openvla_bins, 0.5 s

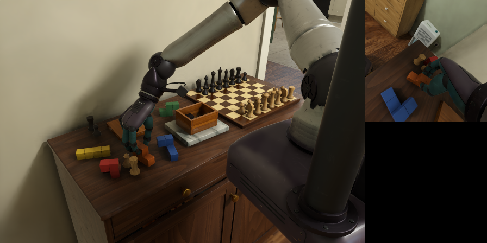R -120 71 841, 1 86 51, -67 38 -64, 19, tips 15 29 124, 24 64 125, 6 64 125, -10 41 57, -22 41 51. Base. Camera 537, -1 -86 -51

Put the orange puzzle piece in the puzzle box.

128 99 110 128 139 134 11 128 128 128 128 128 128 128 128 128 128 128 128 128 128 128 128 128 128
